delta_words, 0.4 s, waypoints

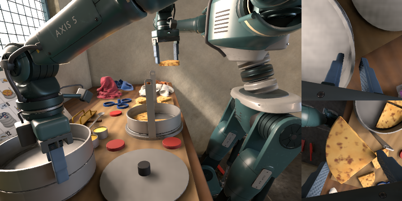R 69 45 781, 2 100 2, -87 3 -49, 87. L -194 216 291, 0 100 0, 67 0 -75, 29. Base. Camera 306, -2 28 96, 100 6 0

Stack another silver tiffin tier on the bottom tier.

R left 25 up 7 near 82 tipaway 1 ccw 19 tipright 2 close 10 L down 1 tipaway 0 close 29
